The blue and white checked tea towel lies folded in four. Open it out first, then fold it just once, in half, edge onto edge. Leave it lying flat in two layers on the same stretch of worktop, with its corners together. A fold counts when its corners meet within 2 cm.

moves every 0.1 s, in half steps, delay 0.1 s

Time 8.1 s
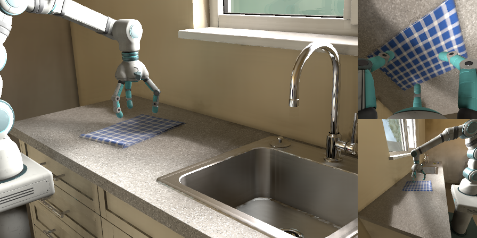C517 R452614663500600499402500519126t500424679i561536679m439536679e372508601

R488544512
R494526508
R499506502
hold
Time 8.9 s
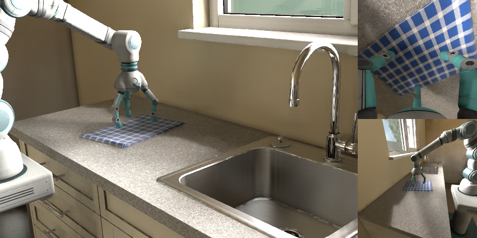C517 R450625666500600500401500517129t500425679i564537679m436537679e374510604

R500522500
R498516499
R500512500
R500508500
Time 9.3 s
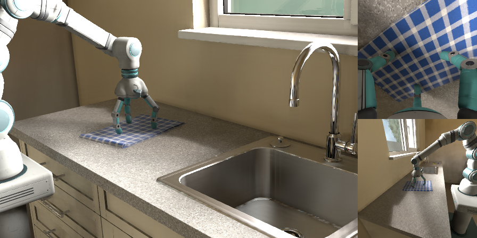C517 R449630666500600500401500517129t500425679i564537679m436537679e375511606

hold
Rm499500500
hold
R499502497500502500500
R500502485500514500500m498500500
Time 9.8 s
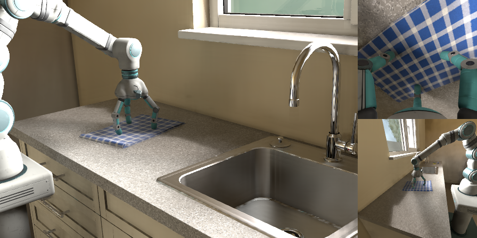C517 R450631666500600500401500517129t500425679i565537679m436537679e376511606

R501502470500528500500
R500502461500534500500i501501500
R500502461498534499500i502501500
R499502462498534499500
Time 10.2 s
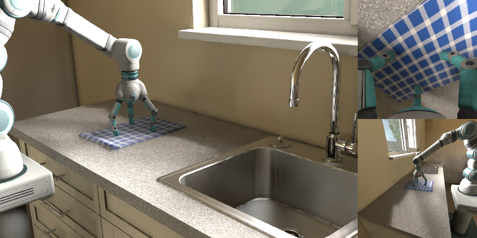C517 R450631661500600501406499533130t500425679i563537679m435538679e375510603

R499502462500534500500
R501502463500534500500m500499500
R501502463498534499500i503501500m501499500
R499502462498534499500
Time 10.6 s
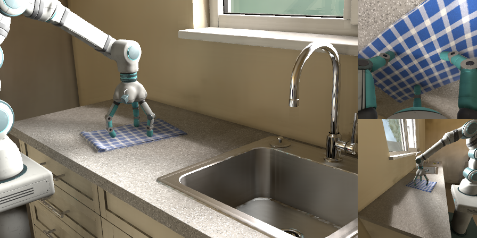C517 R450631652500600501419499559130t500425679i564537679m434538679e373509599

R499502462500534500500m501499501
R499502462500534500500
R499502462498534499500
R499502462498534499500
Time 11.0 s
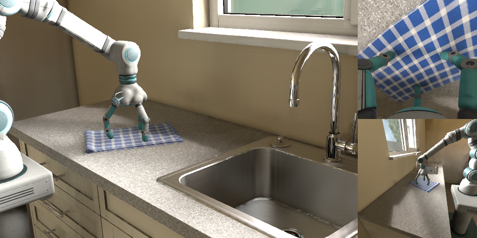C517 R450631645500600501435499576130t500425679i565538679m435538679e370508595

R502502461498534499500
R501502463498532499500
R501502463498532499500m500498500
R499502462497534501500
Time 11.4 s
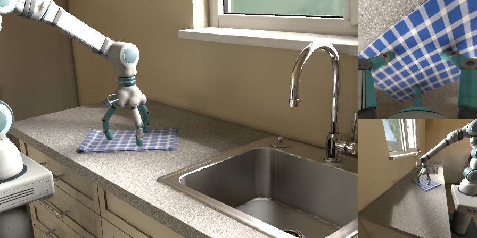C517 R450630636500600501459499591130t500425679i565538679m436538679e368507592

R499502462499534502500
R501502463500534500500i501499501
R501502463498534499500
R499502462497534501500m500498499
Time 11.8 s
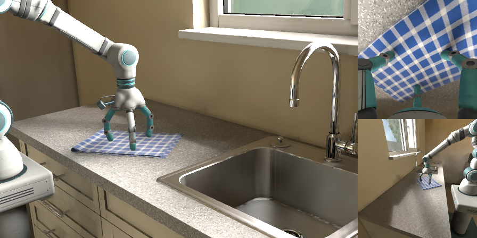C517 R450631628500600501484499599130t500425679i566538679m436537679e366506589

R500502461497534501500i500499500
R500502461498534499500t500502500i497499500m503498500
R499502462498534499500t500506500i492496500m507496501
R501502463498534499500
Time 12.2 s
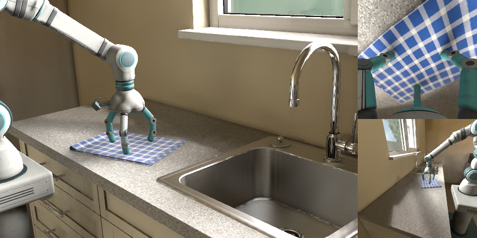C517 R450631619500600501510499599128t500426679i566538679m437536679e364506586

R501502463498532499500i495497500m504498500
R500502465497530501500
R501502470497528501500t500502500i497499500m501499500
R500496476498522499500i498499500
